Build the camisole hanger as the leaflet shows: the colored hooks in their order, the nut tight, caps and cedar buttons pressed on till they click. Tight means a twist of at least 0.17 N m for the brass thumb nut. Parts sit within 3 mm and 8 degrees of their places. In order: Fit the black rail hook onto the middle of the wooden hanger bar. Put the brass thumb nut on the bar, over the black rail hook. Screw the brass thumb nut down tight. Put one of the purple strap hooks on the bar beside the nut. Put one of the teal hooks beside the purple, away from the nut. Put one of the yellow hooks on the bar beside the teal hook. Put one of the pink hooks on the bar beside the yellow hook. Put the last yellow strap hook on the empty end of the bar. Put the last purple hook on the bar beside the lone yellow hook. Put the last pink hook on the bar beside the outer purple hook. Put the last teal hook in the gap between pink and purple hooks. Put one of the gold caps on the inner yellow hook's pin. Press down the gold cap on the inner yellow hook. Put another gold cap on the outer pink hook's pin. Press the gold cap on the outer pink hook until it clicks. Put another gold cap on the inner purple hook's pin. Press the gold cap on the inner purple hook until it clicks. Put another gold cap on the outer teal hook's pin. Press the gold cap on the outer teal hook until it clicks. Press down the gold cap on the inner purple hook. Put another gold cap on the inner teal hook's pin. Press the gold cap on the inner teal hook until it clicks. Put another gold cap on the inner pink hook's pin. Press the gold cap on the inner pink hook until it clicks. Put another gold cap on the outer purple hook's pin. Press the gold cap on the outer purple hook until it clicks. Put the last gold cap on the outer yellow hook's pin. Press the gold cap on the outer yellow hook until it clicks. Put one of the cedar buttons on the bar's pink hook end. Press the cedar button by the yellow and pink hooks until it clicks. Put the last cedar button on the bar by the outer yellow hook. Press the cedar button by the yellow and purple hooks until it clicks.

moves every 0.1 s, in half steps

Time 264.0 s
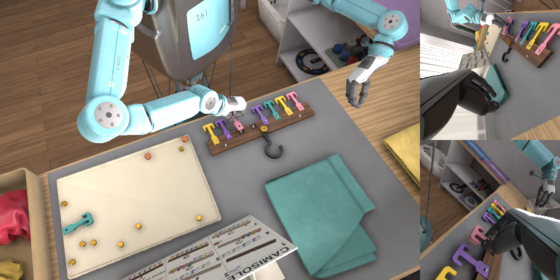C560 R510709390503600503592496540000t516537624i517555625m507545562e434631340 L604684386517586453586510550010t515466624i521441625m504441625e578646475

R512512505
R507512502
R504512501
R502510501
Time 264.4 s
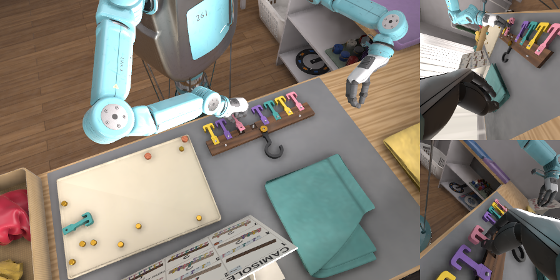C560 R512712391503600503592496540000t516537624i517555625m507545562e436633340 L604684386517586453586510550010t515466624i521441625m504441625e578646475

R502508501
hold
R500502500
hold
hold
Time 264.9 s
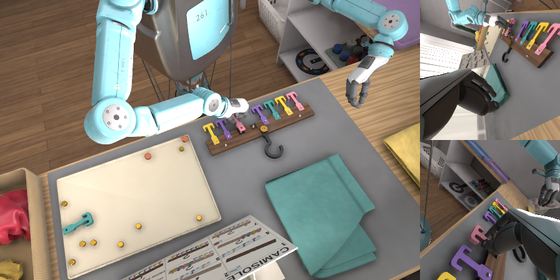C560 R512712391503600503592496540000t516537624i517555625m507545562e437634340 L604684386517586453586510550010t515466624i521441625m504441625e578646475

R499502498500504500500
R501504498499510498500
R501506498499512498500
R499506498499510498500
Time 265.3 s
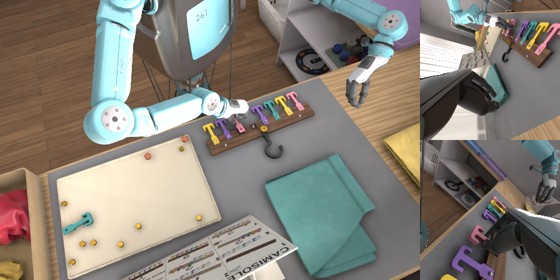C560 R512713390504600502594495534000t516537624i517555625m507545562e435636341 L604684386517586453586510550010t515466624i521441625m504441625e578646475

hold
hold
hold
R502500501500502500500
R502502501
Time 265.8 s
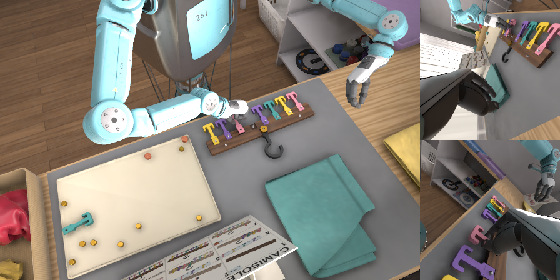C560 R513714390505600502595495532000t516537624i517555625m507545562e434637342 L604684386517586453586510550010t515466624i521441625m504441625e578646475

R502504501
R502506499
R500506500
R500504500
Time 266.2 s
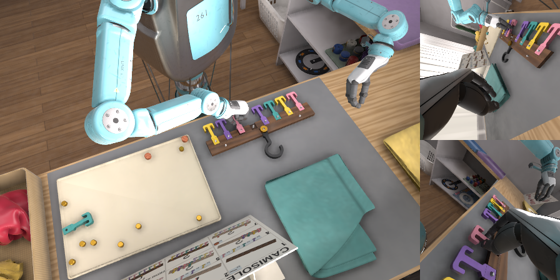C560 R513715391504600502595495532000t516537624i517555625m507545562e435638342 L604684386517586453586510550010t515466624i521441625m504441625e578646475

R500502500
hold
hold
R500502500498500501500
R500504500
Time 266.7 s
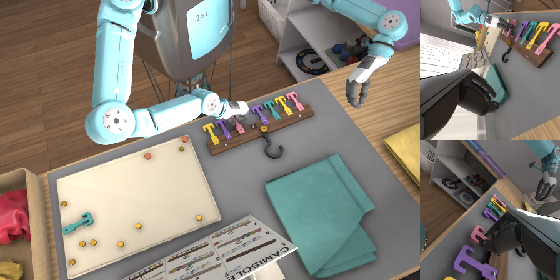C560 R513715391504600501595495532000t516537624i517555625m507545562e435638342 L604684386517586453586510550010t515466624i521441625m504441625e578646475

R500504500
R499506498
R500508500
R500508500
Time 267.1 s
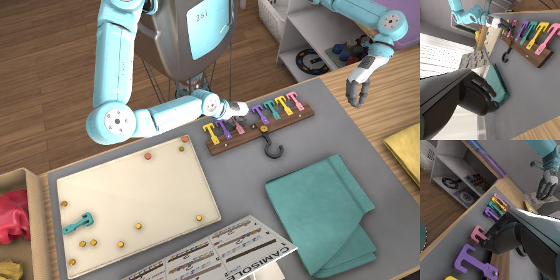C560 R513717391504600501595496532000t516537624i517555625m507545562e435639342 L604684386517586453586510550010t515466624i521441625m504441625e578646475

hold
hold
hold
Rt503512496i501489496
Rt500499500i500499500
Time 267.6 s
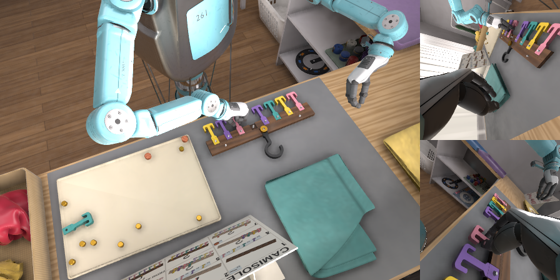C560 R513717391504600501595496532000t516537624i517556626m507545562e435639342 L604684386517586453586510550010t515466624i521441625m504441625e578646475

Ri500501500
Rt500499500i500501500
Rt500499500i500502500
Rt500498500i500502500
Rt500492500i499508499m500499504
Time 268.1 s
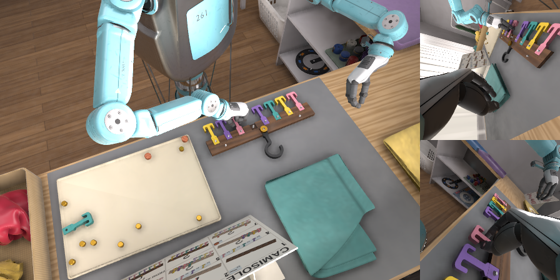C560 R513717391504600501595496532004t516533624i517559626m507545562e435639342 L604684386517586453586510550010t515466624i521441625m504441625e578646475

Rt500493500
Rt500496500i499505500m500499508
Rm500500504
Ri499500500
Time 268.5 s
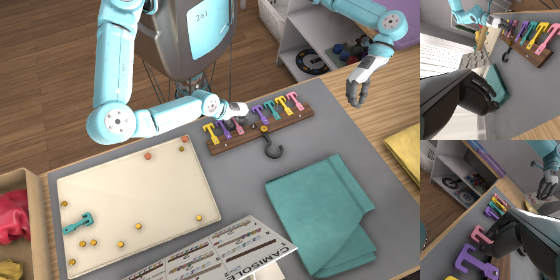C560 R513717391504600501595496532012t516528624i515565625m507544570e435639342 L604684386517586453586510550010t515466624i521441625m504441625e578646475

Rm499500502
hold
Rm500500502
Rm500500502
R500498500m500500502
R500494500m500500502
R498490499m500500502
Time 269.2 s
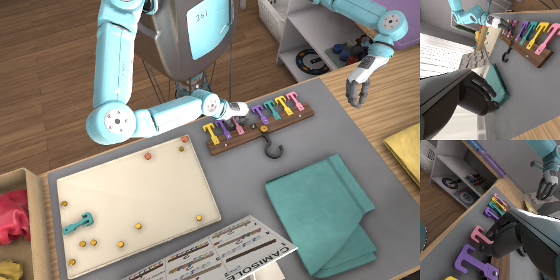C560 R513716391504600501595496532012t516528624i515566625m506543573e435639342 L604684386517586453586510550010t515466624i521441625m504441625e578646475

R497490497
R496488495
R495486495
R492486494
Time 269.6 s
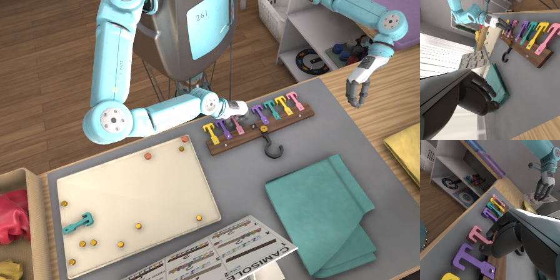C560 R512714390504600501595495532012t516528624i515566625m506543574e434637342 L604684386517586453586510550010t515466624i521441625m504441625e578646475

R489486489
R486484485
R483482484
R478484481t499500500
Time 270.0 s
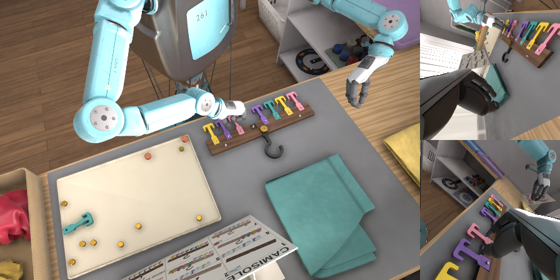C560 R509710387504600501595496532012t516528624i515566625m506543574e429633341 L604684386517586453586510550010t515466624i521441625m504441625e578646475

R475484478e472470497
R470484475
R467484470
R461484465
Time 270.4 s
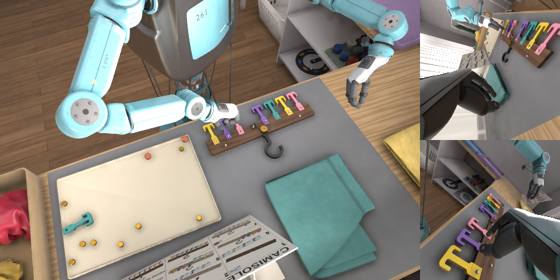C560 R503707382505600501595495532012t515528624i515566625m506543574e422627341 L604684386517586453586510550010t515466624i521441625m504441625e578646475

R458482462
R453484459
R446486455500502500500
R443486452500506500500
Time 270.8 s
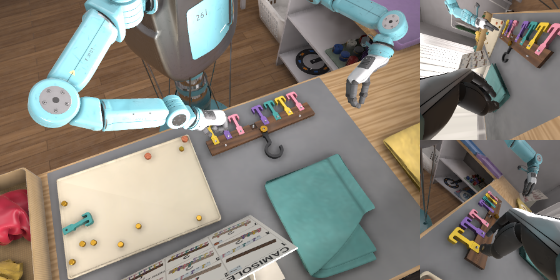C560 R492703373505600501595495531012t515528624i515566625m506543574e409619344 L604684386517586452586510550010t515466624i521441625m504441625e578646475

R438488449500510500500
R433490446501514502500
R428490443499518502500
R428490441499520502500
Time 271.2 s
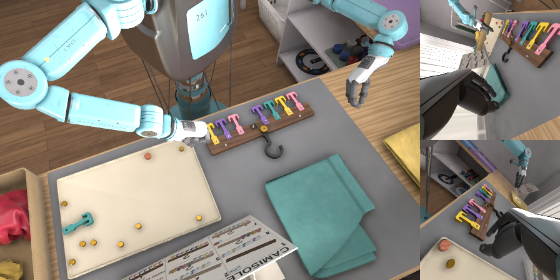C560 R478701361505600500598496521012t515528624i515566625m506543574e393615354 L604684386517586452586510550010t515466624i521441625m504441625e578646475

R424492442501522502500
R421494441501524502500
R419496440500524500500
R419496440498524501500e456496558
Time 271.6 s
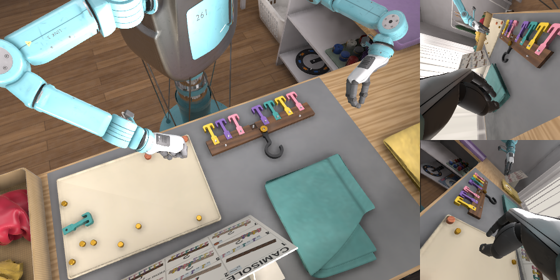C560 R461699349504600500600496504012t515528624i515566625m506543574e381612366 L604684386517586452586510550010t515466624i521441625m504441625e578646475

R419496440499524502500
R419496440501526502500
R419498442501526502500
R418502444501524502500
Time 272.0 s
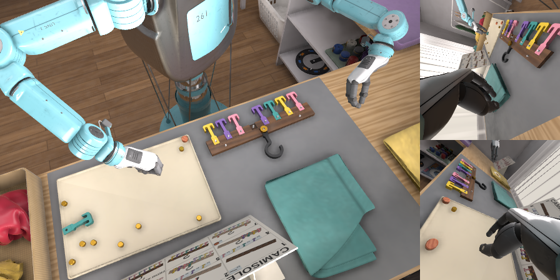C560 R444698337503600499599497485012t515528624i515566625m506543574e374612377 L604684386517586453586510550010t515466624i521441625m504441625e578646475

R418502446501524502500
R419504448500524500500
R422504451500524500500e489518526
R425506455499524502500
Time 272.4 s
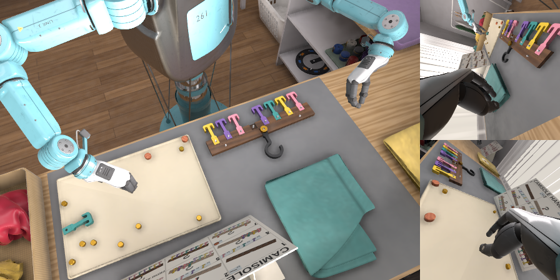C560 R426699326503600499595497468012t515528624i515566625m506543574e371615384 L604684386517586453586510550010t515466624i521441625m504441625e578646475

R428506458499526502500
R432508459501526502500
R437506461501524502500
R440508465501524502500
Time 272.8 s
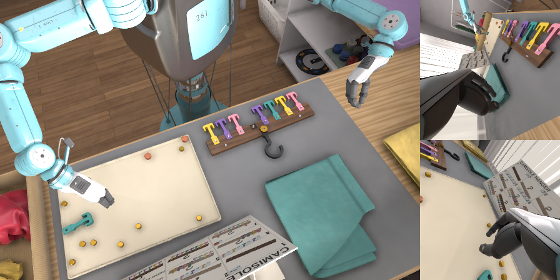C560 R412700317502600499587498451012t515528624i515566625m506543574e370618385 L604684386517586453586510550010t515466624i521441625m504441625e578646475

R445508468501524502500
R451508472501524502500e499514504
R456510475498524501500
R459512478500526500500
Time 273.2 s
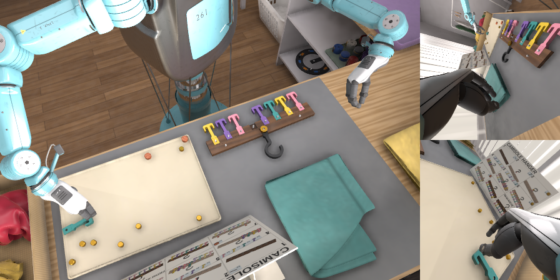C560 R401702311501600499577499437012t515528624i515566625m506543574e370621386 L605684386517586453586510550010t515466624i521441625m504441625e578645475

R465512481501526502500
R472510481501524502500
R475510486501524502500
R478510489500524500500
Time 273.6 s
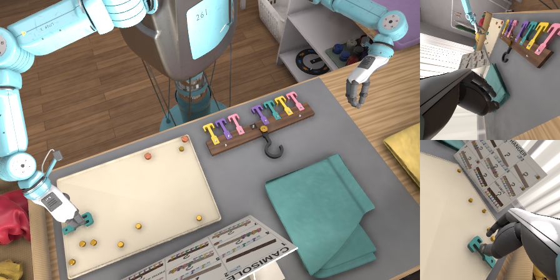C560 R395704307501600500566500425012t515528624i515566625m506543574e371620385 L604684386517586453586510550010t515466624i521441625m504441625e578645475

R481510491500522500500
R485510492500518500500
R490510494501514502500
R493508496501510502500
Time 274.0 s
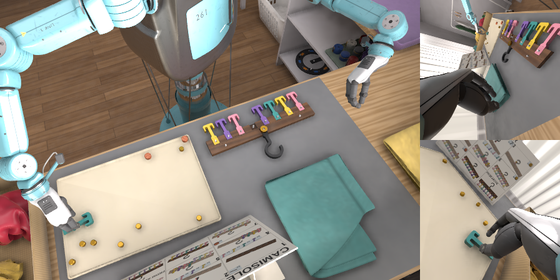C560 R391707306500600500553500415012t515528624i515566625m506543574e371619384 L604684386517586453586510550010t515466624i521441625m504441625e578645475

R495508497
R497508497498502501500
R498508499
R498504501500500500500
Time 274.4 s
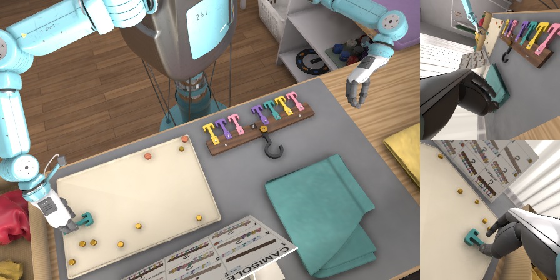C560 R390708305500600500551500414012t515528624i515566625m506543574e371620383 L604684386517586453586510550010t515466624i521441625m504441625e578645475

R500502500
hold
hold
hold
R500504500
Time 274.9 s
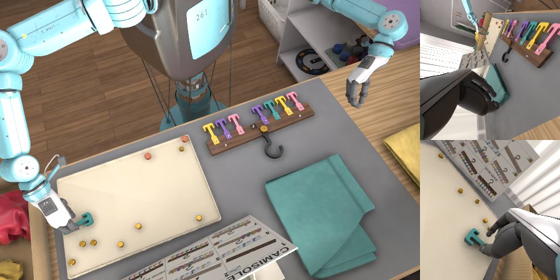C560 R390709305500600500551500414012t515528624i515566625m506543574e371620383 L604684386517586453586510550010t515466624i521441625m504441625e578645475

R500508500
R500512500
R502514499
R501516498
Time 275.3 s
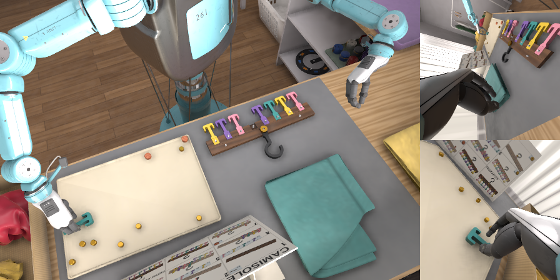C560 R390711305500600500551500414012t515528624i515566625m506543574e372622383 L604684386517586453586510550010t515466624i521441625m504441625e578645475

R499518498
R500516500
R500514500
hold
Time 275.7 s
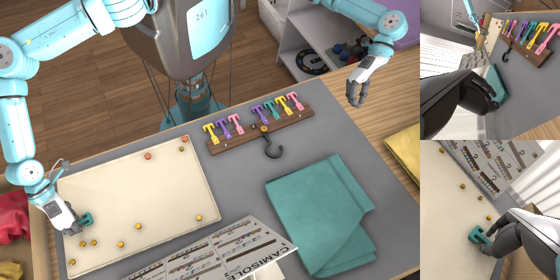C560 R390714305500600500551500414012t515528624i515566625m506543574e373625382 L604684386517586453586510550010t515466624i521441625m504441625e578645475

hold
hold
Rt500505500i500496500
hold
Rt500505500i500495500
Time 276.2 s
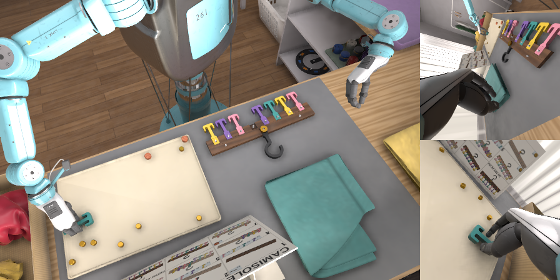C560 R390715305500600500551500414007t515531625i515563625m506543574e373625382 L604684386517586453586510550010t515466624i521441625m504441625e578645475

Rt500505500i500495500
Rt500505500i500495500
Rt500505500i501495500
Rt500503500
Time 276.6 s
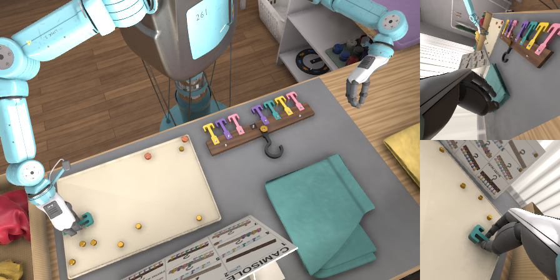C560 R390715305500600500551500414000t515536625i516559626m506543574e373625382 L604684386517586453586510550010t515466624i521441625m504441625e578645475

Rt501508497i502492497m500500499
Rt502517493i503483493m500500497
Rt503523490i504478490
Rm500500497
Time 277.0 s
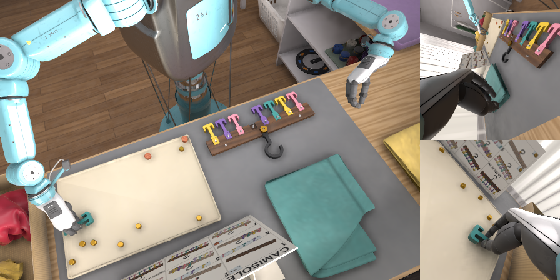C560 R390715305500600500551500414000t515538624i516557625m506543572e373625382 L604684386517586453586510550010t515466624i521441625m504441625e578645475

Rt503522491i504478490m500500497
Rm500500497
Rm500500497
hold
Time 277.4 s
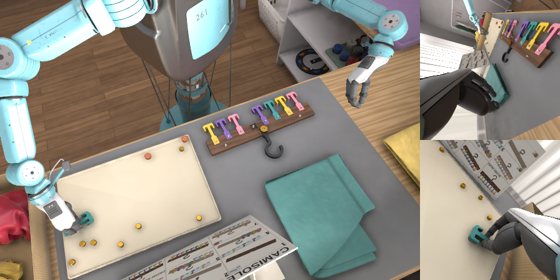C560 R390715305500600500551500414000t515538624i518557625m506544568e373625382 L604684386517586453586510550010t515466624i521441625m504441625e578645475

R500498500m500500497
R500496500
R502492499m500500497
R502490501
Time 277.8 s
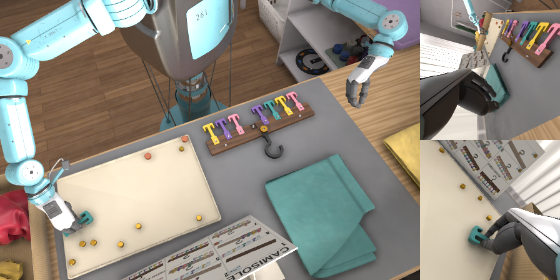C560 R390714305500600500551500414000t515538624i518557625m506544565e373625382 L604684386517586453586510550010t515466624i521441625m504441625e578645475

R505488503
R505488505t504522491m500501498
R508486506
R510486507500498500500
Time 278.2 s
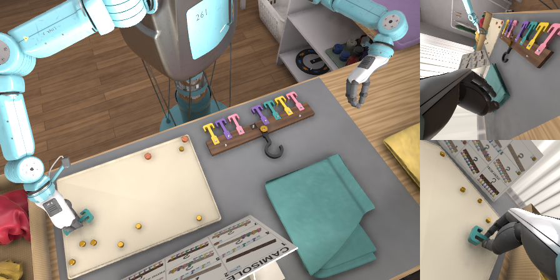C560 R391712305500600500551500414000t514538624i518557625m506544563e372621383 L604684386517586453586510550010t515466624i521441625m504441625e578645475

R513484509500494500500
R516484512500488500500t505521491
R519486515499484498500
R523486516499482498500
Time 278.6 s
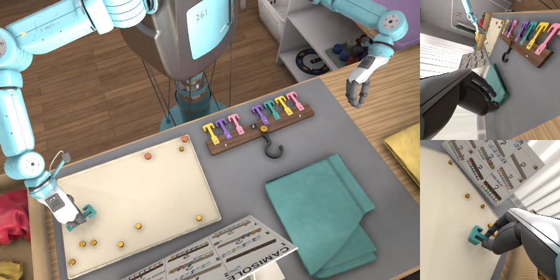C560 R395708308500600500558500418000t515538624i518557625m506545562e371620385 L604684386517586453586510550010t515466624i521441625m504441625e578645475

R528486519500478500500
R531486522500476500500e496490509
R536486525499476498500
R543484527499476498500
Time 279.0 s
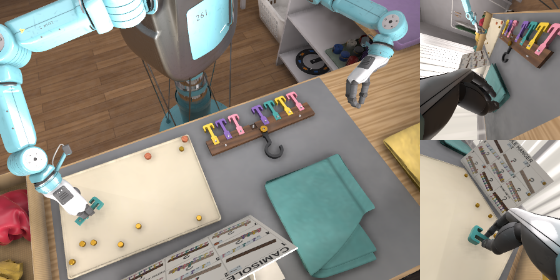C560 R401705313501600499570499429000t515538624i518557625m506545562e370618387 L604684386517586453586510550010t515466624i521441625m504441625e578646475

R547484533502476499500t505521491
R551486535502476499500
R556488538499476498500
R559486540499476498500
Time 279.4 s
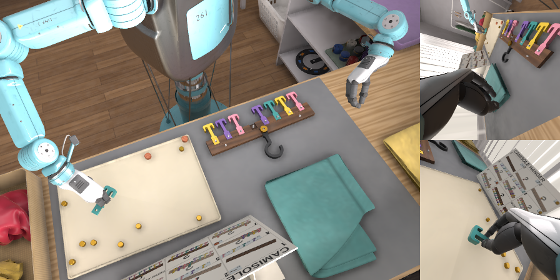C560 R413702320501600499582499443000t515538624i518557625m506545562e369616388 L604684386517586453586510550010t515466624i521441625m504441625e578646475

R562486543500476500500
R567490546502476499500
R572490548501476498500t506521491
R572492550499474498500
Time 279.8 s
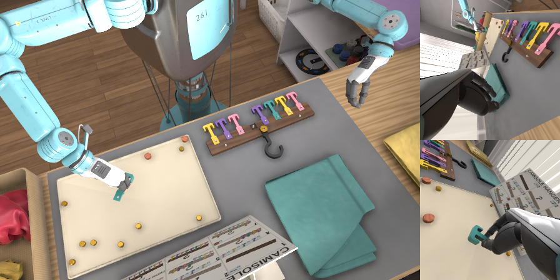C560 R427699330502600500591498458000t516538624i518557625m506545562e370612386 L604684386517586453586510550010t515466624i521441625m504441625e578646475

R577492551499474498500
R580492555501476498500
R582492556502476499500
R583494558500476500500
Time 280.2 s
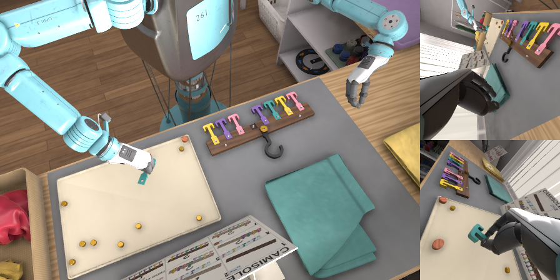C560 R444698341502600500597498476000t518538624i518557625m506545562e373608379 L604684386517586453586510550010t515466624i521441625m504441625e578646475

R585496557499476498500
R585498559501476498500
R585500559501476498500
R583500560502476499500
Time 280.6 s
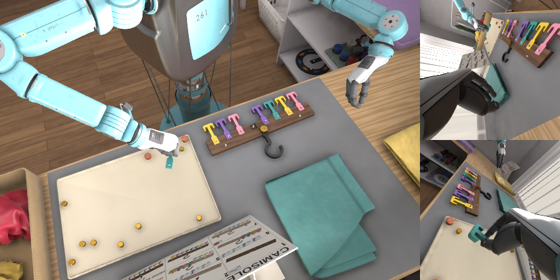C560 R462697353503600501600497493000t518538624i518557625m506545562e380608367 L604684386517586453586510550010t515466624i521441625m504441625e578646475

R583502558500476500500
R582504556499476498500
R582504554499476498500
R580504555502476499500
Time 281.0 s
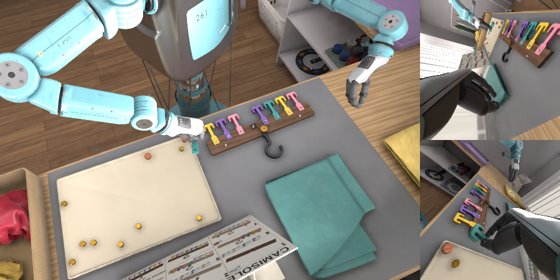C560 R477698364503600501600497509000t518538624i518557625m506545562e392615354 L604684386517586453586510550010t515466624i521441625m504441625e578646475

R575504552502476499500
R570506551499476498500e587522453
R565508548499476498500
R564508544500478500500
